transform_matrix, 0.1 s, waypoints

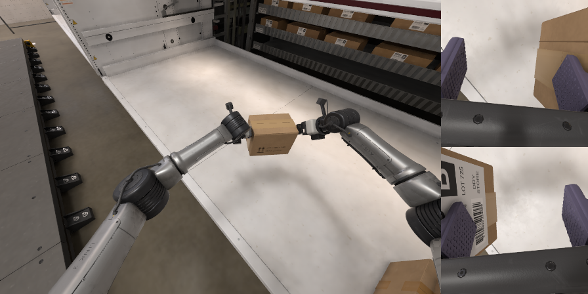R 726 -357 515, 54 24 -81, 19 -97 -16, 91. L 711 -70 509, 57 -13 -81, -2 -99 14, 91. Base. Head 0 50. Camera 236 0 1000, 64 0 -77, 0 -100 0
right matrix: 0.823 0.187 0.537 0.726 0.064 -0.969 0.240 -0.357 0.565 -0.163 -0.809 0.515; gripper: 0.091
left matrix: 0.823 -0.017 0.568 0.711 0.067 -0.990 -0.126 -0.070 0.565 0.142 -0.813 0.509; gripper: 0.091
base: 0.000 0.000 0.000
head: -0.001 0.879

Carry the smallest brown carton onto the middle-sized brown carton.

right matrix: 0.819 0.204 0.536 0.728 0.069 -0.963 0.261 -0.346 0.569 -0.177 -0.803 0.518; gripper: 0.094
left matrix: 0.818 -0.034 0.575 0.710 0.066 -0.986 -0.153 -0.081 0.572 0.163 -0.804 0.514; gripper: 0.094
base: -0.008 -0.007 -0.038
head: 0.002 0.879
